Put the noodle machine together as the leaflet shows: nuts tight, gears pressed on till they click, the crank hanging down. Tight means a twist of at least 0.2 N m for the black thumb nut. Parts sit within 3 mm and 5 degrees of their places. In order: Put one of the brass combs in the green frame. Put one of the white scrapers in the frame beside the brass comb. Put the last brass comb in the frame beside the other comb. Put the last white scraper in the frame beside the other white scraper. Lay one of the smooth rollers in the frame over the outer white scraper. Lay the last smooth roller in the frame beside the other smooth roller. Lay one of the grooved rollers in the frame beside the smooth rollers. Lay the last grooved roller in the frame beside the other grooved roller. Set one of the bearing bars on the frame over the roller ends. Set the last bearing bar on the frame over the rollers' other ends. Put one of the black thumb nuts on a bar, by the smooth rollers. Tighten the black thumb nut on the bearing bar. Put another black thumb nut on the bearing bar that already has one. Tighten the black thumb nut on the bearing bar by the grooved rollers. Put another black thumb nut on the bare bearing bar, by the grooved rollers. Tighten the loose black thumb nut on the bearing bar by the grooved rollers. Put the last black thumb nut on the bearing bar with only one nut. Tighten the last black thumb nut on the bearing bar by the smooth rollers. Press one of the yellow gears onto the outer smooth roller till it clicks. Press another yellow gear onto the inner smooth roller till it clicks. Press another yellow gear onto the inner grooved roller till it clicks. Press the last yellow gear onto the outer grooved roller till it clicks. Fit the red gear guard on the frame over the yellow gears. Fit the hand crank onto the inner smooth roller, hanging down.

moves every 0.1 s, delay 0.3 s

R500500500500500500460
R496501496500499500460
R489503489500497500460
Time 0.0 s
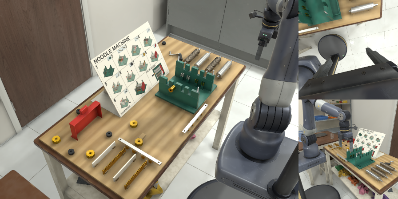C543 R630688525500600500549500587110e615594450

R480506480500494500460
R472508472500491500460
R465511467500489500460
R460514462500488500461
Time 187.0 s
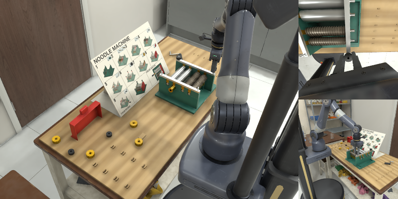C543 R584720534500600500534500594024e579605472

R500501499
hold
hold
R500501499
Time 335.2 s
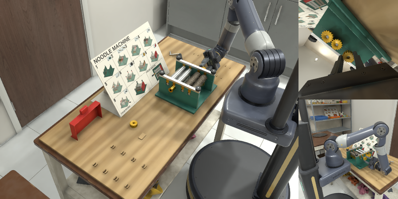C543 R575735553443500418541587471033e612653582

R500500498
R499501499
R498501500
hold
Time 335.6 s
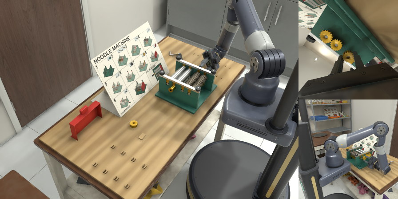C543 R574735551443500418541587471033e611652582

R499500500
R500499499
hold
R499500498
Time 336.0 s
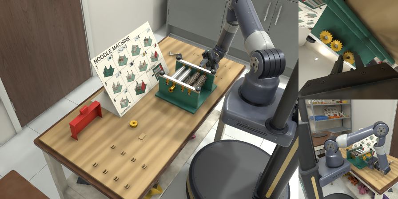C543 R573735551443500418541587471033e610653582

R499500498
R499500498
hold
hold
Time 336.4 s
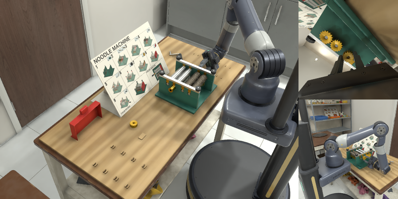C543 R573735551443500418541587471033e610652582

R499500498
R498500496
R497500495
R497500495
R497500495
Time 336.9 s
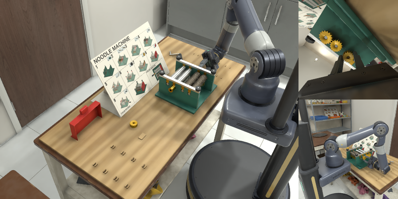C543 R573735550443500418541587471033e610652582

R497499495
R497499495
R497500495
hold
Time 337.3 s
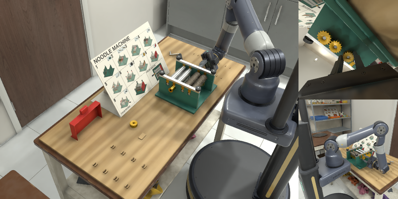C543 R572735549443500418541587471033e609652581

hold
R499499498
R500499500
R501499502
R502499502
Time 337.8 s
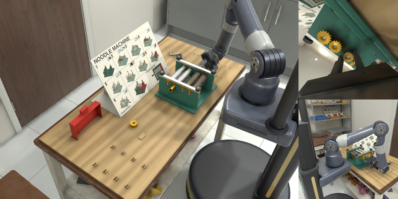C543 R572735549443500418541587471033e609652581

R501499502
hold
hold
R500499500
R499499499500501500514
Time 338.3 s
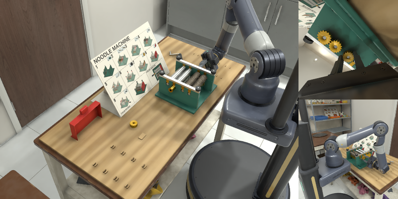C543 R572735549443500418541587471033e609652581

R499499499500501500511
hold
hold
R501500501
R506500507
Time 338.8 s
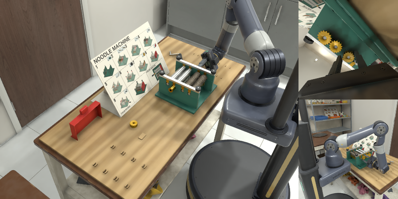C543 R571735549442500418541587471044e609652581

R510499512
R510494513502500501500
R508487510504499501500
R504475505507499501500
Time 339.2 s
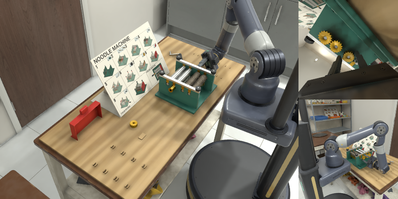C543 R573735551442500418541587471044e611652582

R500465500511500502508
R497457498515499503500
R494454496518498503500
R486461488520497503500
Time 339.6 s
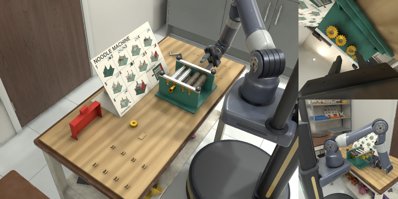C543 R576727555443506418540589479045e614640577

R477473479522496503500
R468487470522495503500
R462497463523494504500
R460505460522493503500
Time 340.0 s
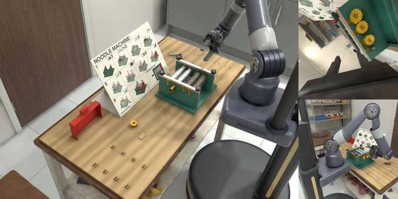C543 R571710551445526421536593506052e611616559

R459508460521493502500
R460509461520492502500
R460509462520491502500
R459509462520491501500
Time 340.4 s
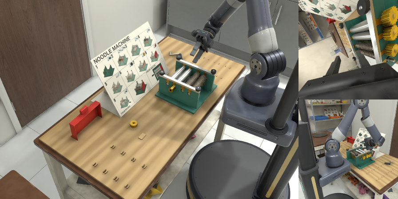C543 R554709535451550429530587540052e602605539

R460508462520490500500
R461508463519489500500
R461508463518489500500
R461507464518489499500
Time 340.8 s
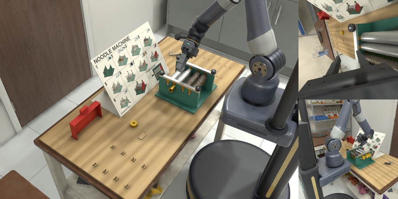C543 R536713519459569441521570568052e594601523

R461507463518488499500
R461506464517487498500
R461506464516487497500
R462506465515487496500
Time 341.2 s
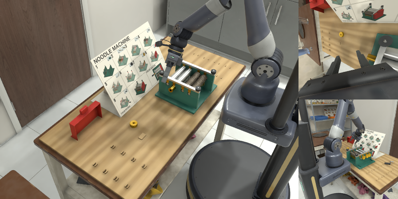C543 R519716503470585456508548587052e586602510

R463508465515486496500
R466515468515486495500
R470525472516485494500
R479533481514486495500
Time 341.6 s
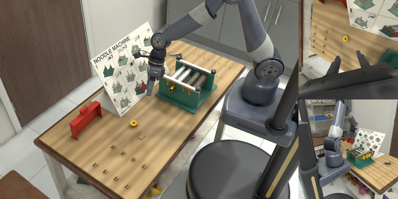C543 R500720485483595475489523597052e573608499

R488537489511488495500
R496534497508491496500
R500529501505493497500
R502519503503496498500
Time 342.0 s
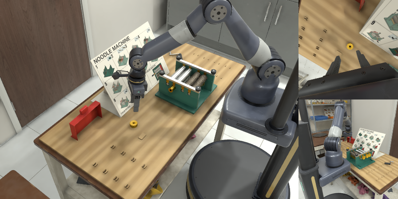C543 R490731477494600492472506596052e558623489

R501512502502498499500
R501505501
hold
hold
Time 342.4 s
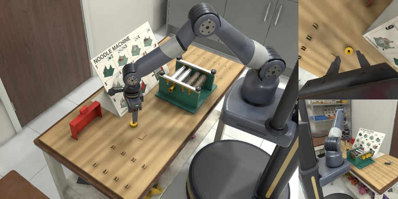C543 R489743477500600499464501593052e553630487

hold
hold
hold
R502499501
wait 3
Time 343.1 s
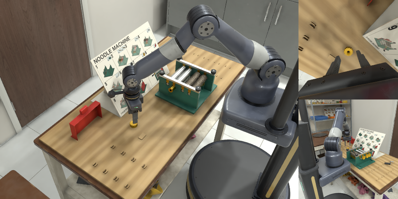C543 R489744477500600500463500593052e553630486

R501506501
R502513501501499500500
R502519501
R502520500
R501518500
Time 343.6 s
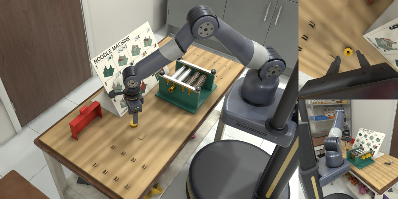C543 R490747477500600500463500593052e552632486

R501511500
R501505500
hold
hold
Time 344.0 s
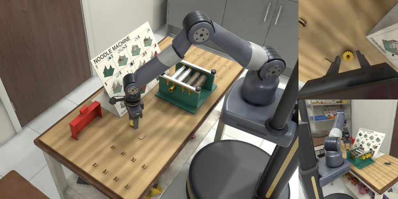C543 R490754477500600501462500593052e549636486

R501499501500500500460
R501499501500500500460
R501499500500500500460
R501499500499500500460
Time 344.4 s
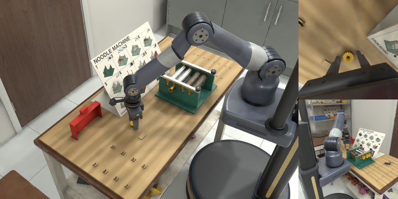C543 R490755477500600501462499593050e549636486

hold
hold
R501498500
R501493500
